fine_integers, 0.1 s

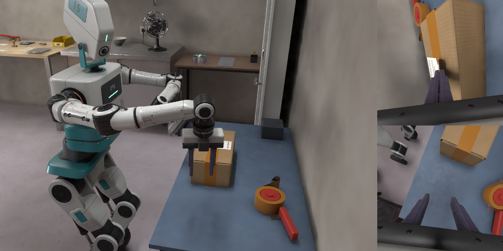R 595 -329 179, -4 17 -99, 97 24 0, 57. L 571 -3 136, 83 0 -56, -56 0 -83, 0. Base. Camera 724 -1245 773, -17 89 -42, 98 19 1
59546,-32943,17878,-18531,-23637,-1637,5688,57128,-264,13637,-16340,16377,-8682,7,0,0,0

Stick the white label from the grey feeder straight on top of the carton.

59535,-32945,17895,-18533,-23636,-1639,5688,57131,-265,13640,-16343,16380,-8680,19,12,4,-2
